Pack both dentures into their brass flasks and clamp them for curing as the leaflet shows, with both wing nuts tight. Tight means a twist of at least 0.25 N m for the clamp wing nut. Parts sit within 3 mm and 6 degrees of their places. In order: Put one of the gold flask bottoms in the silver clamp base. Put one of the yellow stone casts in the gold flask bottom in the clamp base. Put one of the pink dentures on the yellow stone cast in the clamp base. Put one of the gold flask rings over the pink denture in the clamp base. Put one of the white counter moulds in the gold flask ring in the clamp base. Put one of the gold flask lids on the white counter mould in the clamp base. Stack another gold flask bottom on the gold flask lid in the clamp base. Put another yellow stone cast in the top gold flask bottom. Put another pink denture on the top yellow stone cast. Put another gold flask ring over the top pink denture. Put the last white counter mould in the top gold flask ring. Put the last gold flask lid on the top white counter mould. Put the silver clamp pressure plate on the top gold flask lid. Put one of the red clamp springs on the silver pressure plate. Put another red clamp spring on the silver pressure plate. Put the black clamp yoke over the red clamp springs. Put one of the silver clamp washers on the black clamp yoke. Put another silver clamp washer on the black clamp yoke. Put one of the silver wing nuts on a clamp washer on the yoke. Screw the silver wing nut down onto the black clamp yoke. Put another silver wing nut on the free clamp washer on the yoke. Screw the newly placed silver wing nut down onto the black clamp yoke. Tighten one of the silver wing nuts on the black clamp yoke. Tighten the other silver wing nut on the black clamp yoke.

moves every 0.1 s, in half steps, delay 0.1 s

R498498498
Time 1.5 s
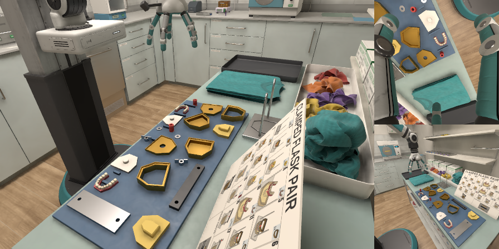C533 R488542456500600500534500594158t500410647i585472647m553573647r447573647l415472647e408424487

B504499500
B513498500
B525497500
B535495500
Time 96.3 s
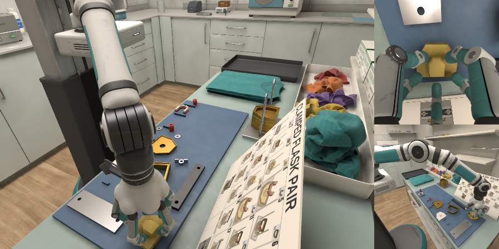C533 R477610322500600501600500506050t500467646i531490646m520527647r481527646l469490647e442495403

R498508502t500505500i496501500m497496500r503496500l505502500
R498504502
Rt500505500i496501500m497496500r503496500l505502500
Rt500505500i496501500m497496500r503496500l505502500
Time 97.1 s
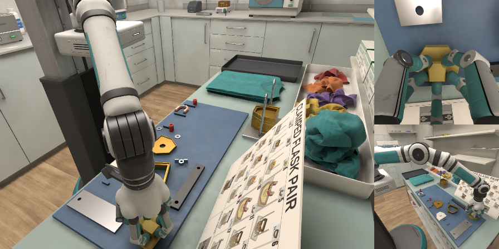C533 R476612322500600500600500506033t500475647i525492647m514519647r485521647l478493647e442498403

Ri500500499m496495500l505501500
Rt500504499i496501498m498497498r503496498l503501498
Rt500509497i489504495m493491494r507490495l510504494
Rt500514494i483506492m489486490r511485491l517506490
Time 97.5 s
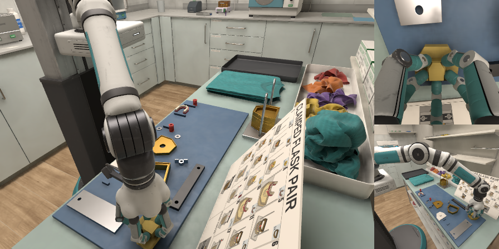C533 R477612322500600500600500506031t500474647i524492647m513517647r486519647l480493647e442498403

Rt500514493i481506490m488484489r512484489l518506489
Rr512484490
hold
Ri482504491m489486490l516507491
hold
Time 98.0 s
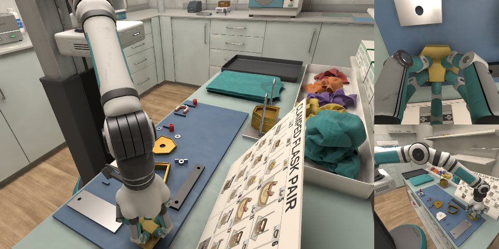C533 R477612322500600500600500506028t500476646i523494646m512516646r486518646l481493646e442498403

R498496502
R498492502
R500486502
R500478502
R498472502
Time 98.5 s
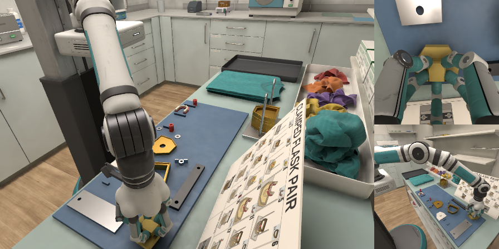C533 R477610322500600500600500506028t500476646i523494646m512516646r486519646l481493646e442497403

R498466502
R498462502
R498468502
R498476502i481503490m488486490l516508491
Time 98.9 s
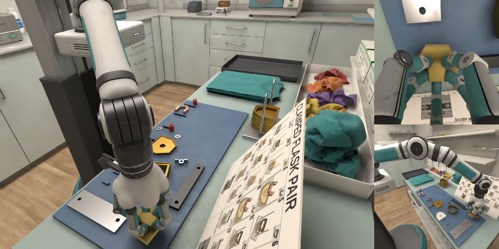C533 R477604322500600500600500506028t500476646i523494646m512516646r486519646l481493646e441492404

R498486502
hold
hold
hold
R509492515
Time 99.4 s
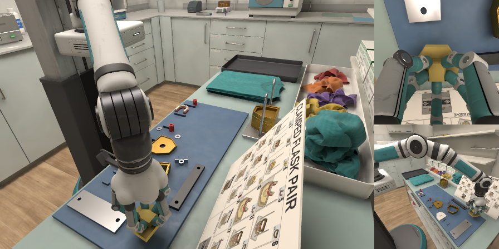C533 R476602322500600500600500506028t500476646i523494646m512516646r486519646l481493646e441490404

R522486528
R542476549500498500500
R560468568
R573462582
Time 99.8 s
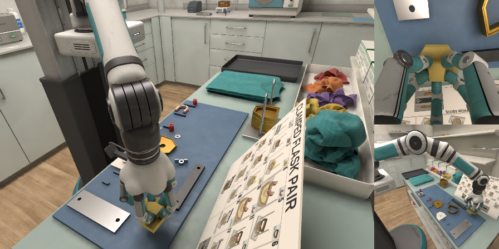C533 R481600327500600500600500507028t500476646i523494646m512516646r486519646l481493646e444485407

R576460589500498500500
R578458591i481502490m488487490r513484489l515508491
R578458591
R578460589500498502500
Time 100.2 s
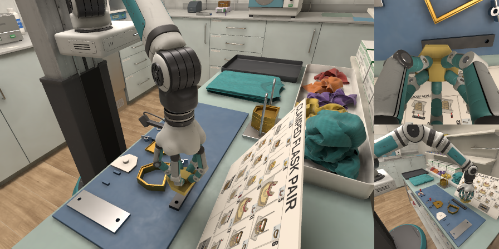C533 R498592345500600500600500508028t500476646i522493646m512516646r486519646l481493646e451472416

R578460589
R578460591
R578460591502498500500
R578460589
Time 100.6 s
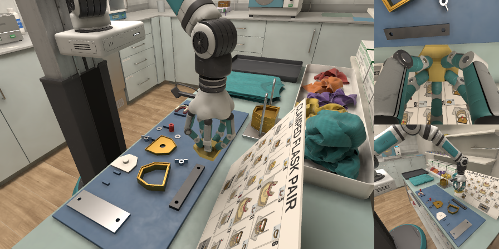C533 R515584364499600499600501509028t500476646i522493646m512516646r487519646l481494646e459464427

R578460589m487488491
R578458589502498500500
R578460589
R578460589500498500500
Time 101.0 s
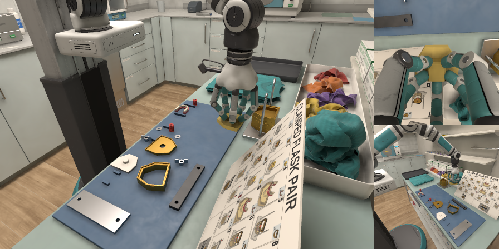C533 R532576384499600500599501510028t500476646i522493646m512516646r487519646l481494646e465459438

R578460589l514509491
R578460589
R578464589502498500500
R578470589
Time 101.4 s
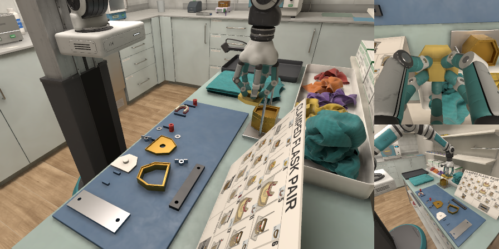C533 R550567403498600500599502511028t500476646i522493646m512516646r487519646l481494646e471459448

R575478585502498500500
R565500575
R552528559500498500500
R531566537
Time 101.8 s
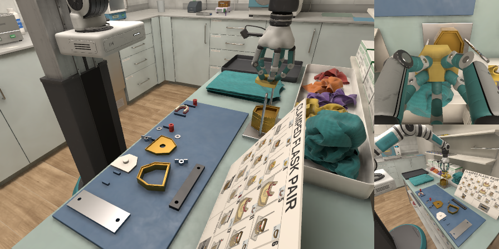C533 R566564421498600500599502512028t500476646i522493646m512516646r487519646l481494646e479464456

R516594517500498500500
R503598506
R498584500
R498556498
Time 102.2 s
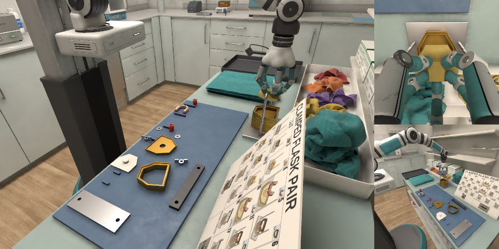C533 R571582427497600500599503514028t500476646i522493646m512516646r487519646l481494646e485476457

R498534498
R498514498t500513493m486489491l514509492
hold
hold
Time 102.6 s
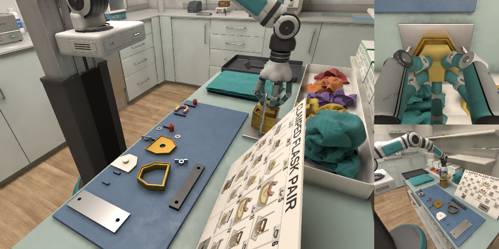C533 R571591427497600500599503514028t500476646i522493646m512516646r487519646l481494646e487482456

hold
hold
hold
R495496497
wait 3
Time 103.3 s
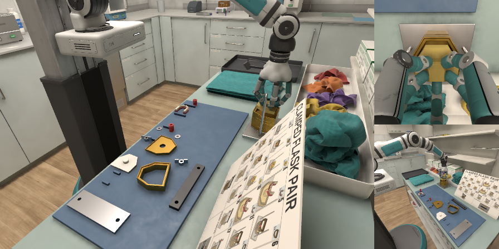C533 R571591426497600500599503514028t500477646i522493646m512516646r487519646l481494646e487481456

R498500498499498496500
R496502501498498490500
R494502501495500487500
R494504501493500485500
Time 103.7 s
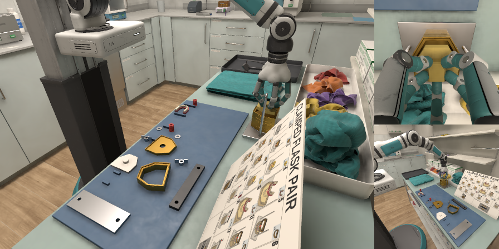C533 R571592426502600499599498514028t500477646i522493646m512516646r487519646l481494646e486479456

R496510501496500489500
R496514499
R494510499
R492502501500500502500
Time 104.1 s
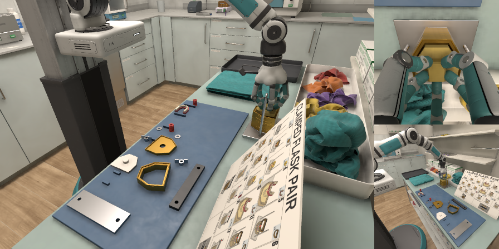C533 R571594426508600497599493514028t500477646i522493646m512516646r487519646l481494646e485475457

R494498501503500506500
R500502500506500511500m486490491r513483488l513509492
R502504498506500511500
R502504498506500509500
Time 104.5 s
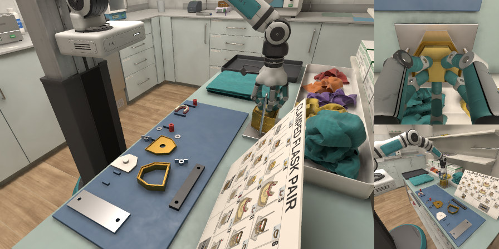C533 R570595427502600499599498514028t500477646i522494646m512516646r486519646l481494646e486478456

R502504498
R500510498500500502500
R498508498
R498506498
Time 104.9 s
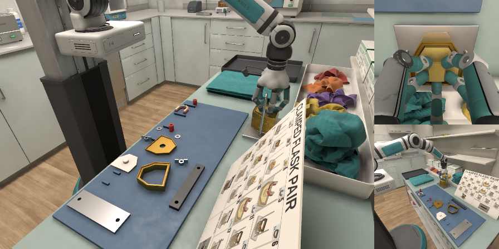C533 R571597426499600501599501514028t500477646i522494646m512517647r486519646l481494646e487484455

hold
Ri481501490m487490492l513510492
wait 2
Rt500507497i490501496m493495497r507491495l507505497
Rt500499500i499500500m500499500r500499500l501500500
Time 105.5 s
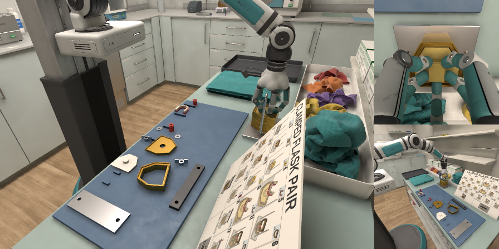C533 R571598426499600501599501514028t500477646i522494646m512516646r486519646l481494646e487484455

Ri501500500m500501500r500501500l499500500
Rm500501500r500501500
R498498500t500500499i500500499r500501499l499500499
R498496500t500499500i500499500m500502500r499501500l499500500
R498486500t500495500i504498500m502505500r497504500l495499500
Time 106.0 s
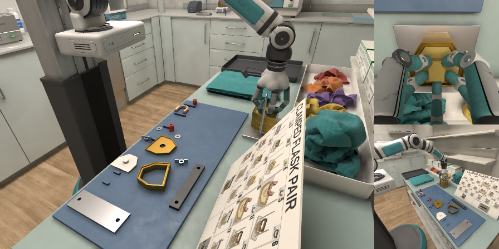C533 R571598426499600501599501514032t500474646i525493646m513517647r485520647l479493647e487484455

R498476498t500494500i505497500m505508499r497504500l491498500
R498470498t500496500r498503500l493498500
R496472499t500499500i502499500m503504500
R498482500t500501500m501501500
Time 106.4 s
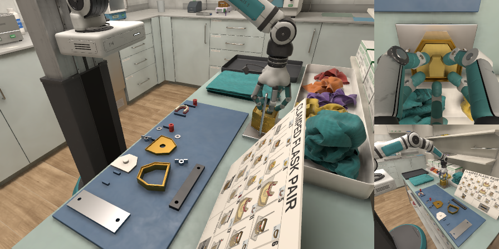C533 R571594426499600501599501514043t500469646i528491646m517523646r483524647l473491646e487482456

hold
R498498500
hold
hold
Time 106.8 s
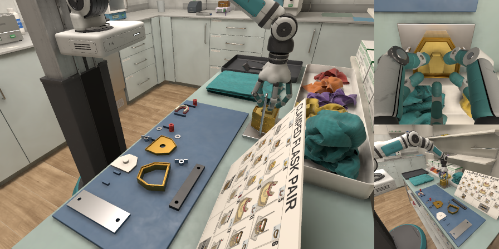C533 R571592426499600501599501514044t500470646i529491646m518525646r483524647l471491647e486480456

Rt500491503i512496504m505506503r495507503l488496503
R498498498t500472507i539487505m516522506r483523506l462488505
Rt500452504i564479496m525535504r472538503l436479496
Rt500453498i569478482m530541497r470541497l436479486
Rt500468494i544486483m522530494r478530494l455486483
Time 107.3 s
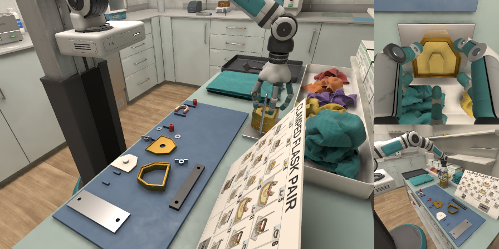C533 R571592426499600501599501514091t500444653i562480652m531542652r469543652l439480653e486480456

Rt500482495i522493487l477493486
Rt500491497i509497492l488496491
Ri508497493m502503499l492497493
Rt500499500l493497494
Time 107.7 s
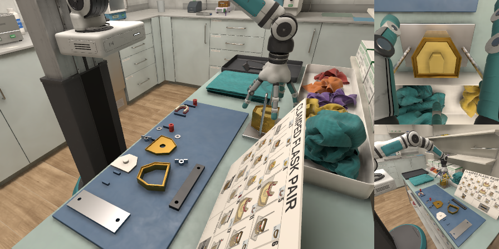C533 R571592426499600501599501514158t500410647i607466635m552571647r448572647l394466635e486480456

R498496498t500504500m499498500r501499500
R498484498500502500500t500508500m496494500r503496500
R498464500t500511500m494492500r505493500
R496434501500504500500t500511500m494491500r506492500
